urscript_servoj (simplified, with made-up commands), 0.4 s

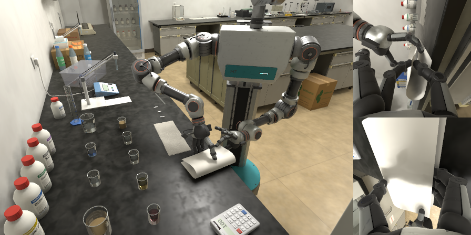R joints 68 54 -106 126 36 -51 -131, 517 -173 36, 36 32 -88, -65 -59 -48, 90, tips 0 -66 145, 23 41 146, 0 41 146, -23 41 146. L joints -11 3 -48 99 -13 1 3, 441 -123 36, 67 -74 0, 4 3 -100, 0, tips 0 11 146, 23 -91 138, 0 -6 149, -23 -91 138. Torso joints 696. Base. Camera 1310 -126 706, -84 -20 -51, -22 97 -1
right: servoj([1.1836, 0.9370, -1.8471, 2.2069, 0.6263, -0.8928, -2.2923])
right: rq_move(74)
right: set_thumb([0.000, -0.066, 0.145])
right: set_index([0.023, 0.041, 0.146])
right: set_middle([0.000, 0.041, 0.146])
right: set_ring([-0.023, 0.041, 0.146])
left: servoj([-0.1945, 0.0440, -0.8381, 1.7209, -0.2210, 0.0144, 0.0587])
left: rq_move(255)
left: set_thumb([0.000, 0.011, 0.146])
left: set_index([0.023, -0.091, 0.138])
left: set_middle([0.000, -0.006, 0.149])
left: set_ring([-0.023, -0.091, 0.138])
set_torso([0.696])
set_base([0.000, 0.000, 0.0000])

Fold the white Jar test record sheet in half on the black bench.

right: servoj([1.3284, 0.7518, -1.8806, 2.0797, 1.0254, -1.1068, -2.4011])
right: rq_move(67)
right: set_index([0.023, 0.045, 0.147])
right: set_middle([0.000, 0.045, 0.147])
right: set_ring([-0.023, 0.045, 0.147])
left: servoj([-0.1944, 0.0425, -0.8410, 1.7375, -0.1280, -0.0080, 0.1590])
left: set_thumb([0.000, 0.005, 0.144])
left: set_middle([0.000, 0.005, 0.144])
left: set_ring([-0.023, -0.091, 0.137])
set_base([0.000, 0.000, -0.0003])
